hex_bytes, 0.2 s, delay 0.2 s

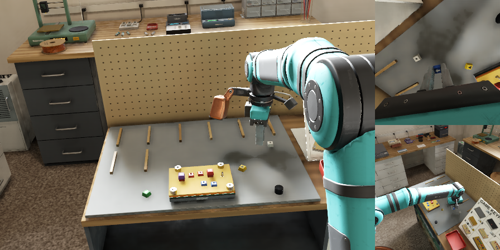R 176 610 986, -1 100 0, -29 -1 -96, 17. Base. Camera 1412, -3 49 87, 100 6 0

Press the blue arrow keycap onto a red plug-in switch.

7EF81C7F88008039C7E5D800800800
